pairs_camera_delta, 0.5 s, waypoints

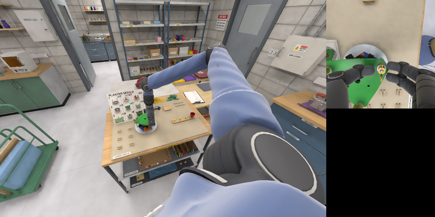R -103 119 944, 0 76 65, 21 64 -74, 26, tips 0 -25 158, 15 24 160, -15 24 160. Base. Camera 1694, 0 -76 -65

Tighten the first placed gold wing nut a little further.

grip=-9 thumb thumb_x=+0 thumb_y=+4 thumb_z=+0 index index_x=+0 index_y=-5 index_z=+0 middle middle_x=+0 middle_y=-5 middle_z=+0 | base forward=+0 left=+0 turn_left=+0.0
